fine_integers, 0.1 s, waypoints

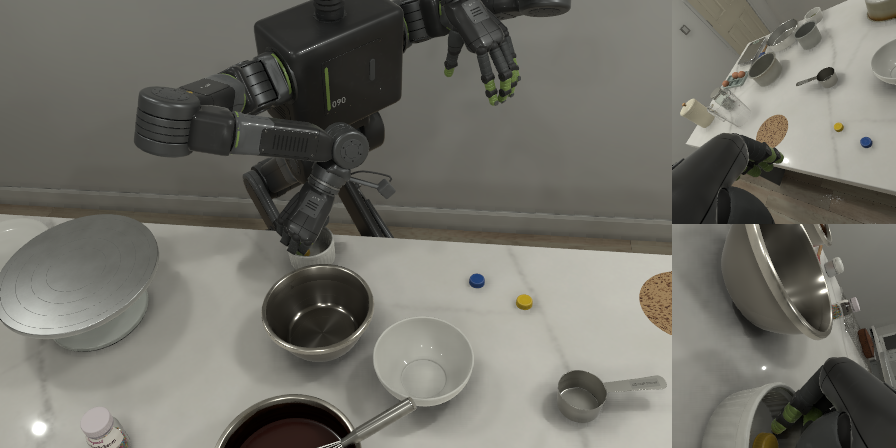R 351 -316 26, -32 -25 -91, 54 -84 4, 26, tips 19 6 124, 17 53 126, 5 40 64, -10 38 59, -22 38 54. L 436 21 282, 0 0 -100, -100 0 0, 96, tips 15 12 123, 21 -106 124, 4 -106 125, -13 -107 122, -28 -104 102. Camera 1150 -657 884, -65 35 -68, 55 83 -11
35054,-31650,2596,28168,8227,-5765,2586,1911,562,12429,1678,5256,12588,535,4041,6422,-998,3788,5914,-2165,3792,5391,43578,2110,28179,22211,-22213,-42,9600,1501,1196,12309,2112,-10564,12424,398,-10618,12530,-1256,-10691,12154,-2815,-10436,10223

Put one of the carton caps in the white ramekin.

35098,-31654,2494,28166,8220,-5773,1873,1730,1388,12484,1593,5593,12692,531,4040,6501,-1006,3783,5899,-2204,3710,5400,43548,2137,28182,22207,-22211,-25,9600,1501,1196,12309,2111,-10563,12424,398,-10617,12531,-1256,-10692,12153,-2815,-10435,10223
